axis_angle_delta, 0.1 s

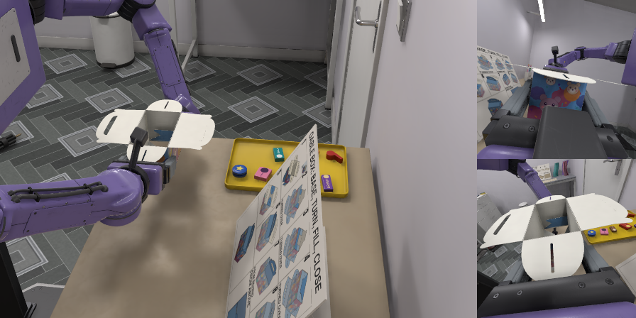R 425 -54 175, 0 94 -35, 100 0 0, 77. L 425 42 181, 0 -94 34, -100 0 0, 87. Base. Camera 706 -917 837, -10 80 -59, 99 12 0

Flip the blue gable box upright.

right position: 0.0 0.0 0.0; rotation: 0.15 -0.24 0.96 0.2; gripper: 7.5
left rotation: 0.90 -0.44 -0.07 0.4; gripper: 9.4
base: 0.0 0.0 0.0
